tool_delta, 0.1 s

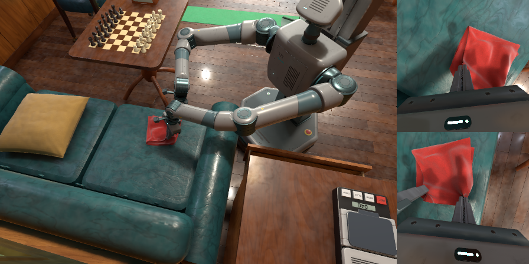R -176 1110 732, -21 97 -10, 23 15 96, 2. L -221 1113 605, -26 97 -4, -47 -9 88, 2. Camera 1604, -4 87 49, 100 5 0

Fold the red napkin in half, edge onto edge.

R502500495496500499498 L500501498499500500498
